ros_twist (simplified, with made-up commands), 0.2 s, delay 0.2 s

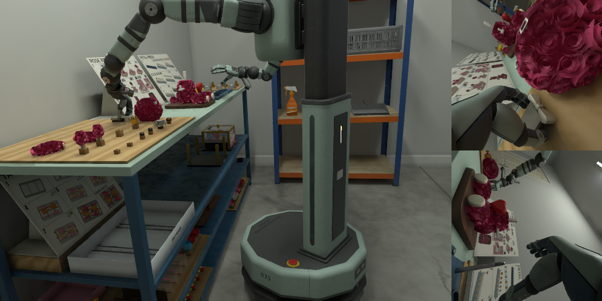R 631 -194 899, 81 46 -38, -10 73 67, 81, tips 13 -11 103, 18 89 104, 3 89 105, -11 90 102. L 546 441 807, 21 13 -97, -52 85 0, 52, tips 13 -6 104, 20 -71 105, 5 -72 105, -8 -34 55. Base. Camera -676 1108 1026, 67 -68 -28, -72 -69 -7

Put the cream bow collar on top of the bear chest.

right_twist: {linear: {x: 0.000, y: 0.000, z: 0.000}, angular: {x: 0.00, y: 0.00, z: 0.00}}
right_gripper: {position: 0.081}
right_thumb: {thumb_x: 0.000, thumb_y: 0.000, thumb_z: 0.000}
right_index: {index_x: 0.000, index_y: 0.000, index_z: 0.000}
right_middle: {middle_x: 0.000, middle_y: 0.000, middle_z: 0.000}
right_ring: {ring_x: 0.000, ring_y: 0.000, ring_z: 0.000}
left_twist: {linear: {x: 0.000, y: 0.000, z: 0.000}, angular: {x: 0.00, y: 0.00, z: 0.00}}
left_gripper: {position: 0.038}
left_thumb: {thumb_x: 0.000, thumb_y: -0.011, thumb_z: 0.000}
left_index: {index_x: 0.000, index_y: 0.016, index_z: 0.000}
left_middle: {middle_x: 0.000, middle_y: 0.015, middle_z: 0.000}
left_ring: {ring_x: 0.000, ring_y: 0.000, ring_z: 0.000}
cmd_vel: {linear: {x: 0.000, y: 0.000}, angular: {z: 0.00}}
